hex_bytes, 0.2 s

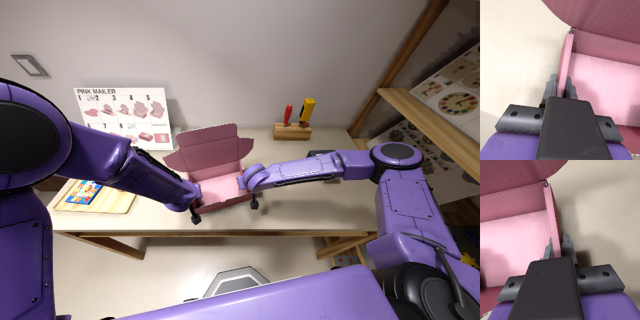R 24 592 375, -14 86 49, 96 -1 30, 13. L -196 583 311, -14 87 47, 95 -1 30, 16. Base. Camera 617, 0 77 64, 100 0 0

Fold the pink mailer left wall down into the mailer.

800800800800800800F537FE7FA7EA7FD80C7FCF06800800800
